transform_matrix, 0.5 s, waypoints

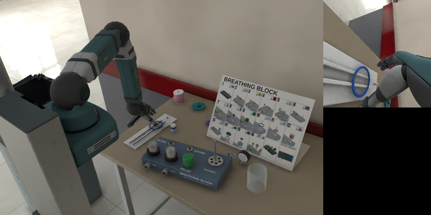R 561 194 50, 47 -26 -85, 56 83 5, 96, tips 15 -12 123, 21 105 124, 4 105 125. Base. Camera -354 -816 996, 58 61 -54, 66 -74 -12
matrix: -0.687 0.558 0.466 0.561 0.498 0.828 -0.258 0.194 -0.530 0.055 -0.847 0.050; gripper: 0.096; thumb: 0.015 -0.012 0.123; index: 0.021 0.105 0.124; middle: 0.004 0.105 0.125
base: 0.000 0.000 0.000

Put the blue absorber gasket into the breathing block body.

matrix: -0.687 0.558 0.466 0.558 0.498 0.828 -0.257 0.195 -0.529 0.055 -0.847 0.039; gripper: 0.092; thumb: 0.015 -0.006 0.125; index: 0.021 0.102 0.125; middle: 0.004 0.104 0.124
